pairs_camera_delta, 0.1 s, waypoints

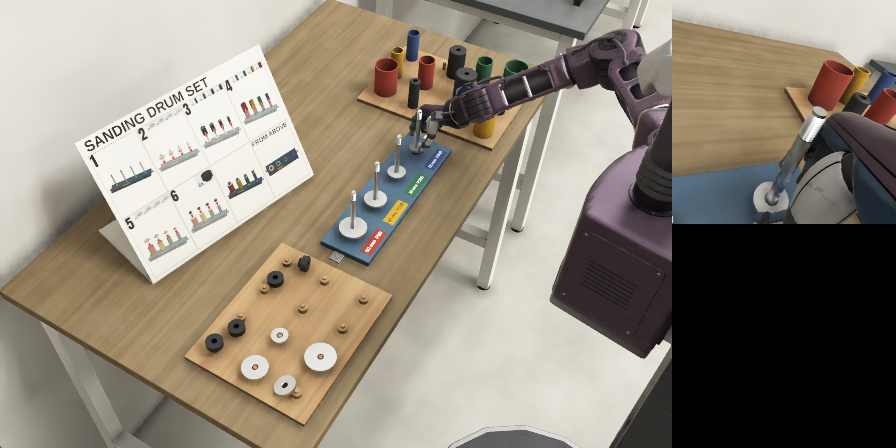R 177 -184 1595, -36 69 63, -32 -72 61, 26, tips 13 13 105, 12 66 106, 5 36 62, -8 34 55, -18 33 49. Base. Camera 1107, 0 -67 -74

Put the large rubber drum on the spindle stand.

position x=+0 y=-55 z=-63 rotation rx=+0.0 ry=-0.3 rz=-0.3 grip=+1 thumb thumb_x=+0 thumb_y=-1 thumb_z=+0 index index_x=+0 index_y=+0 index_z=+0 middle middle_x=+0 middle_y=+0 middle_z=-1 ring ring_x=+0 ring_y=+0 ring_z=+0 little little_x=+0 little_y=+0 little_z=+1
